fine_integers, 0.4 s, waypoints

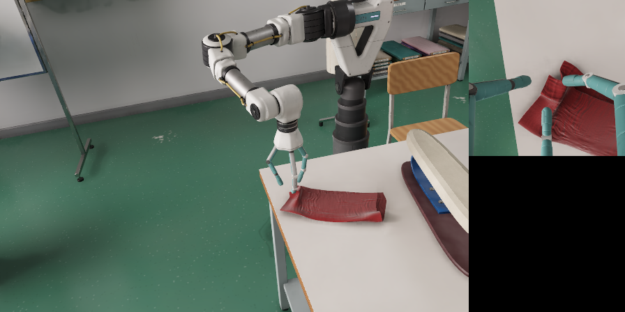R 505 -426 45, 0 0 -100, 54 84 0, 51, tips 0 -32 199, 28 16 199, -28 16 199. Base. Camera 1452 -664 787, -84 7 -53, 16 98 -13
50537,-42608,4499,8874,30132,13,5140,0,-3220,19943,2766,1597,19915,-2790,1598,19914,0,0,0

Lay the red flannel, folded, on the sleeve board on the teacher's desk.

52184,-42427,8617,6864,30659,56,5136,0,-3152,19937,2767,1604,19916,-2732,1577,19908,1,1,0
